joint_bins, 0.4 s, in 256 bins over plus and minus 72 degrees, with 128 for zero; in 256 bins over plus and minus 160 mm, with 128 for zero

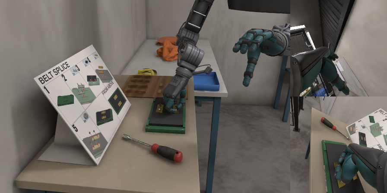R joints 17 15 -53 97 -3 -74 46, 461 -13 23, -6 -7 -100, 98 16 -7, 5, tips 17 31 107, 18 59 109, 6 44 64, -10 42 56. L joints -10 45 -14 130 -44 -52 78, 539 324 299, 79 22 -57, -55 -15 -82, 96, tips 15 12 123, 21 -106 124, 4 -106 125, -13 -107 122. Torso joints 552. Base. Camera 1045 698 479, -49 -78 -39, -84 54 -2

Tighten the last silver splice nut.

148 143 118 119 200 154 45 11 128 129 128 128 129 128 128 128 133 128 127 134 128 128 128 128 128 128 128 255 128 128 128 128 128 128 128 128 128 128 128 128 128 128 128 128
